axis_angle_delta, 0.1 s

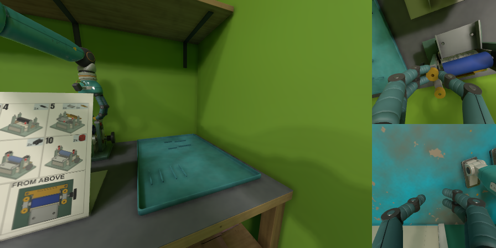R -82 -336 347, 0 0 -100, 34 94 0, 33, tips 0 -26 146, 12 24 147, -12 24 147. L 261 722 977, 4 -3 -100, -75 66 -5, 13, tips 0 15 144, 12 -15 145, -12 -15 145. Base. Head 46 11. Camera 170 67 1047, 68 70 -19, 72 -70 0

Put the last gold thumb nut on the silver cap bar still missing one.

right position: -0.1 0.0 0.0; gripper: 3.3; thumb: 0.0 0.0 0.0; index: 0.0 0.0 0.0; middle: 0.0 0.0 0.0
left position: 0.0 0.0 0.0; rotation: 0.01 0.01 -1.00 27.3; gripper: 0.0; thumb: 0.0 -2.5 -1.3; index: 0.0 2.1 -0.9; middle: 0.0 2.1 -0.9
base: 0.0 0.0 0.0
head: 0.0 -0.1
